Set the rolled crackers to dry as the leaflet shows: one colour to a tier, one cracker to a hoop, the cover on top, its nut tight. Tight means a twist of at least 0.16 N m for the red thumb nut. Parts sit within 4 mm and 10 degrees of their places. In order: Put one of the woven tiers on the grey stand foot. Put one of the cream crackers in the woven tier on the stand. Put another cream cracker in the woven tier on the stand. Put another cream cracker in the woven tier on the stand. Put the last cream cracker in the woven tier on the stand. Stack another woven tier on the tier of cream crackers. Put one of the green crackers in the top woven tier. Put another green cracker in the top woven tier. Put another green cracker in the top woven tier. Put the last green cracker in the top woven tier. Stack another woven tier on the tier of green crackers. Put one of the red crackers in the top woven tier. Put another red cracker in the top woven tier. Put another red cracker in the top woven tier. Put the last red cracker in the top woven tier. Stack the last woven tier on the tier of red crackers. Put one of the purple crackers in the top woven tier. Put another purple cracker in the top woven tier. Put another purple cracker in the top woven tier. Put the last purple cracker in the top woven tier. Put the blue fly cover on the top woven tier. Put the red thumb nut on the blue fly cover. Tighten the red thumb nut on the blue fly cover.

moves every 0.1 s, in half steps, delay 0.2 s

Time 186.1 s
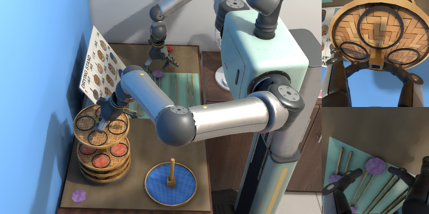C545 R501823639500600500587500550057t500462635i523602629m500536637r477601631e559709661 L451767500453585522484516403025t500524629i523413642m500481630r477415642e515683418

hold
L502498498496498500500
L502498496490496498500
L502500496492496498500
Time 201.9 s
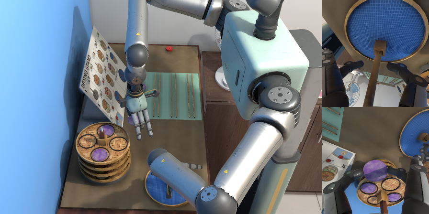C545 R479786516496600499547501412050t500465633i523589640m500533634r477582643e485687588 L518815479519585549402516510050t500534631i523401632m500467632r477398629e541719388

R460520433498504502500
R473526457
R483526478
R494518494
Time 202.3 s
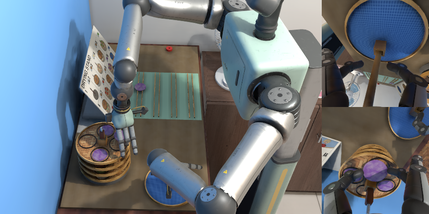C545 R469789499495600498540501408050t500465633i523589640m500533634r477582643e483689570 L518815479519585549402516510050t500534631i523401632m500467632r477398629e540719388

hold
hold
hold
hold
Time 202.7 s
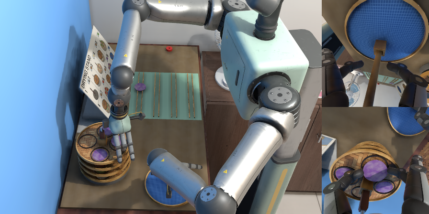C545 R467792497494600498540501408050t500465633i523589640m500533634r477582643e483692566 L518815479519585549402516510050t500534631i523401632m500467632r477398629e540719388

hold
R500498504 L500500504
R500498506 L500498506
hold
L502498504
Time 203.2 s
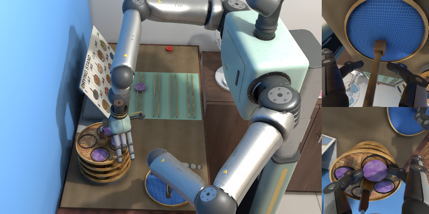C545 R467792497494600498540501408050t500465633i523589640m500533634r477582643e483692566 L518815479519585549402516510050t500534631i523401632m500467632r477398629e540719388

hold
hold
R502500500
R502504500
hold
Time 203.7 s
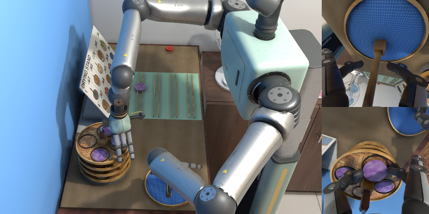C545 R467792497494600498540501408050t500465633i523589640m500533634r477582643e483691566 L518815479519585549402516510050t500534631i523401632m500467632r477398629e540719388

Rt500503499i500501499m500496499
R502500502t500501500i500501500m500499500
Rt500500501i500501500m500500501
R502498502t500499501m500501501
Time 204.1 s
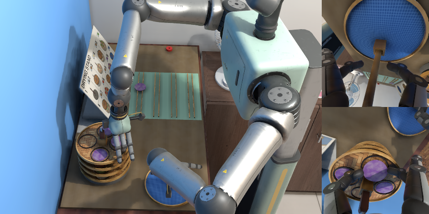C545 R467792497494600498540501408050t500465632i523588641m500533634r477582643e483692566 L518815479519585549402516510050t500534631i523401632m500467632r477398629e540719388

R502496504m500499500
R502494502m500499501
R502494504t500498503m500502503
R506486518t500497504m500503505
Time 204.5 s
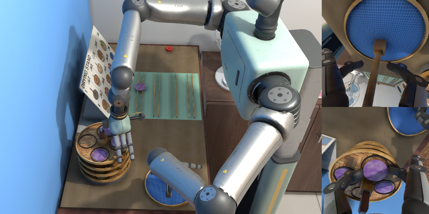C545 R467792497494600498540501408053t500464634i523588641m500535635r477582643e483692566 L518815479519585549402516510050t500534631i523401632m500467632r477398629e540719388

R511480538500498500500t500499502i500502499m500501502r500501499
R514478562500494500500t500500499i500507495m500499499r500510495
R516482584500490498500i500509493m500499498r500515491
R519486604500486498500i500509493e509484596
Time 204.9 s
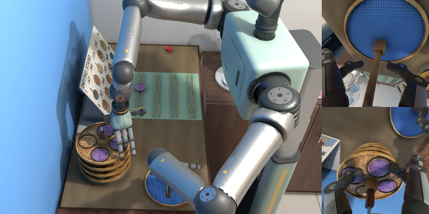C545 R468789502494600498541501409057t500462637i523589640m500537639r477582642e483690570 L518815479519585549402516510050t500534631i523401632m500467632r477398629e540719388

R519490614502484498500i500507494r500510492e515486602
R517494616502484498500i500506495r500508494e523488603
R515502620502484498500i500505496e529496605
R517512616502484498500e535504603
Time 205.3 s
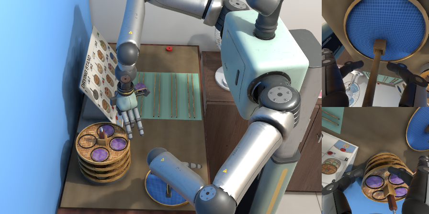C545 R472787524495600498551500414056t500462635i523599633m500536637r477598633e485687590 L518815479519585549402516510050t500534631i523401632m500467632r477398629e540719388

R519522610502484498500r500501499e537514593
R519534610502484498500e540522587
R515542604502484498500e542522581
R513546604502484498500
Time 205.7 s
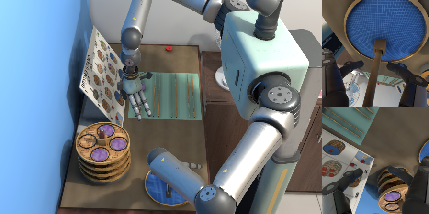C545 R475790549497600498561500421056t500462635i523603629m500536637r477602629e493688613 L518814480519585549402516510050t500534631i523401632m500467632r477398629e540719388

R511546604502484500500
R513544604502484500500e558544574
R513540604502484500500
R511540606502484498500
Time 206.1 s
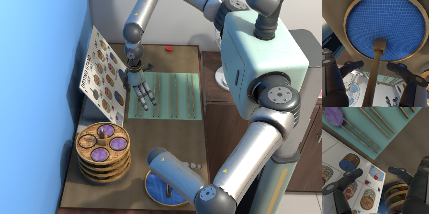C545 R478801571498600498570500429056t500462635i523602629m500536637r477603629e503693631 L518815480519585549402516510050t500534631i523401632m500467632r477398629e540719388

R507542606502484498500e563536554
R507544606502484500500e561532546
R509546598502486500500e553526535 Le498500502
R508542584502486500500e543522525
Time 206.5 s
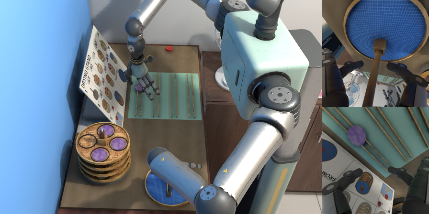C545 R480810594500600499578500438056t500462635i523602629m500536637r477603629e518702645 L518815480519585549402516510050t500534631i523401632m500467632r477398629e540719388

R510540570502488500500
R505534548502492502500
R505528528
R502516512
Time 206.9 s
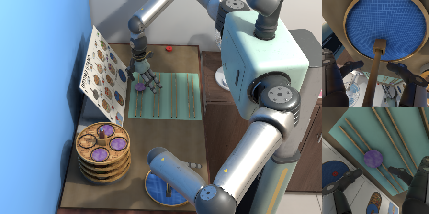C545 R481820612500600500584500446056t500462635i523602629m500536637r477603629e528707651 L518815480519585549402516510050t500534631i523401632m500467632r477398629e540720388

R502504502
R502498498500500500500
hold
R502498498
R502510496
R504520494
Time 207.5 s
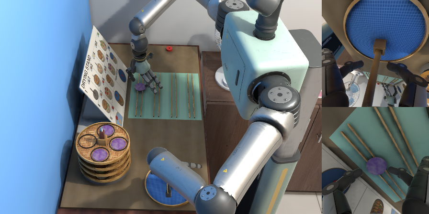C545 R481823615500600500584500446056t500462635i523602629m500536637r477603629e529708652 L518815480519585549402516510050t500534631i523401632m500467632r477398629e540719388

R504520494
R504514498
R502508498
R502504498t500502498m500499498
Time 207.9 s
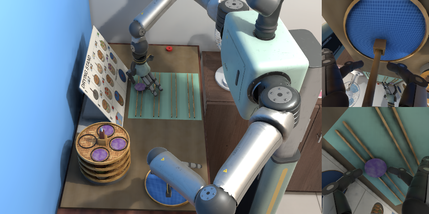C545 R481827614500600500584500446056t500462635i523602629m500536637r477603629e527709651 L518815480519585549402516510050t500534631i523401632m500467632r477398629e540719388

R504504498t500502499m500498499
R504504500t500504499i500497502m500495499r500495504
R502502500t500502497i500500499m500498497r500500501
R502500498t500503496i500501499m500501500r500501499
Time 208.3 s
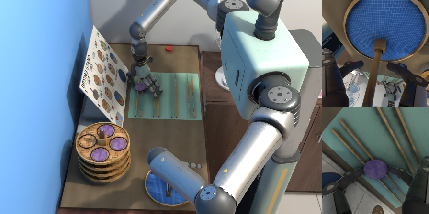C545 R481828614500600500584500446054t500463634i523602629m500535636r477603629e527710650 L518815480519585549402516510050t500534631i523401632m500467632r477398629e540719388

Rt500500501i500502498m500498500r500501500
Rt500501502i500499501m500494500r500495504
Ri500496504m500493499r500494505
Rt500503500i500494505m500494498r500494505
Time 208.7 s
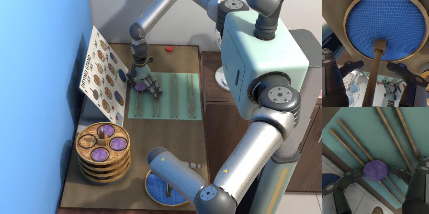C545 R481829614500600500584500446052t500465631i523600632m500535635r477602629e526710650 L518815480519585549402516510050t500534631i523401632m500467632r477398629e540719388

Rt500504499i500494505r500494505
R500496498i500494505m500496498r500494505
R498486492i500494505r500494505
R495474480r500494505
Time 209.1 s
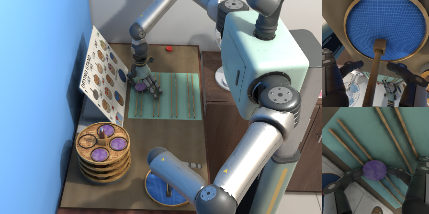C545 R482829613500600500584500446050t500464634i523598633m500532635r477599632e526710650 L518815480519585549402516510050t500534631i523401632m500467632r477398629e540719388

R491458460i500496503r500494505
R488444442502502500500r500497502
R484436428502514500500
R482434420500526500500t500503499m500495498r500499500
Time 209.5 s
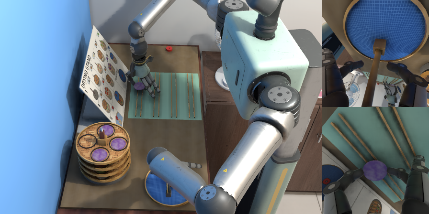C545 R480824609500600500584500446050t500465633i523591638m500533634r477593637e526709650 L518815480519585549402516510050t500534631i523401632m500467632r477398629e540720388

R478428413500532500500r500498501e441474460
R475422405502534498500r500496502
R473424403502536498500r500495503
R471430403500538498500e434472434
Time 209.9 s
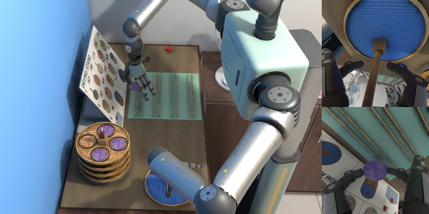C545 R476809592499600500575501433050t500465633i523591639m500533634r477590639e517704644 L518814480519585549402516510050t500534631i523401632m500467632r477398629e540719388

R467432405500536498500r500496502e434446422
R463430405500536500500e440430416
R459428403500538500500e445424405
R457432405500536498500e453440405
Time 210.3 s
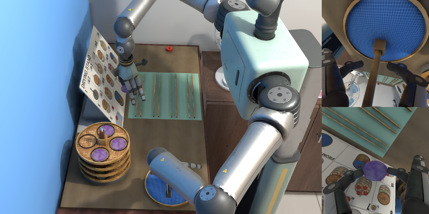C545 R469794572501600501554500416050t500465633i523591639m500533634r477585642e503696630 L518815480519585549402516510050t500534631i523401632m500467632r477398629e540719388

R453434403500536498500e459444397
R451442407500536498500e467454399
R447444407500536500500e473460395
R445444405500536500500e479462389
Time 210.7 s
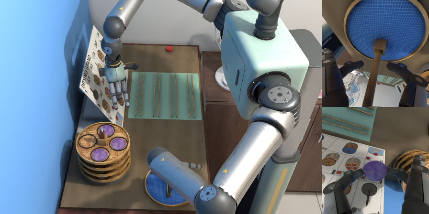C545 R459780551502600501529500404050t500465633i523591639m500533634r477583643e493682610 L518815480519585549402516510050t500534631i523401632m500467632r477398629e540719388

R443452403500536500500e481478382
R443466401500536500500e483502378
R449494399498534500500e485524376
R457518399498534500500
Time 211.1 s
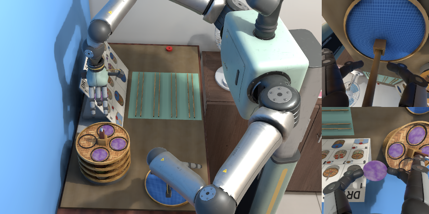C545 R447768530503600501502501400050t500465633i523591639m500533634r477583643e488674587 L518814480519585549402516510050t500534631i523401632m500467632r477398629e540719388

R476548411500534500500
R494572426500534502500
R505584446500532502500
R505582468498526502500
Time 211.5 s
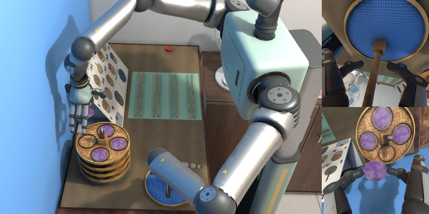C545 R437772509505600500476501403050t500465633i523591639m500533634r477583643e486681562 L518815479519585549402516510050t500534631i523401632m500467632r477398629e540719388

R506566486498516502500
R504550496498508500500
R502524500
hold
